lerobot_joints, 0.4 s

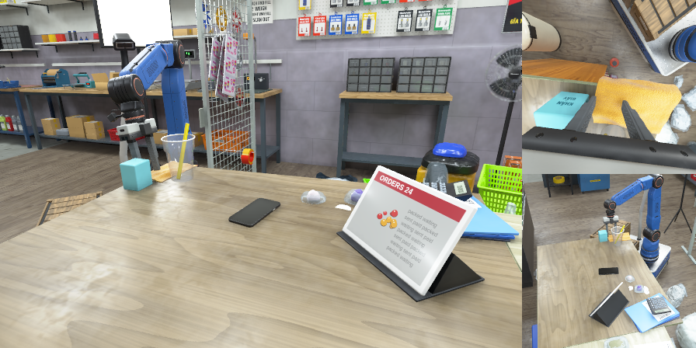R joints 116 -2 110 10 69 -73, 82 -559 27, 12 -13 -98, 73 69 0, 61. Camera 18 -1707 387, 36 87 -33, 92 -39 -2
{"j1.pos": 116.1, "j2.pos": -1.9, "j3.pos": 109.6, "j4.pos": 10.2, "j5.pos": 69.0, "j6.pos": -72.8, "grip.pos": 47}

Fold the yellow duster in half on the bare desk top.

{"j1.pos": 116.1, "j2.pos": -1.6, "j3.pos": 110.8, "j4.pos": 10.3, "j5.pos": 67.5, "j6.pos": -73.1, "grip.pos": 47}
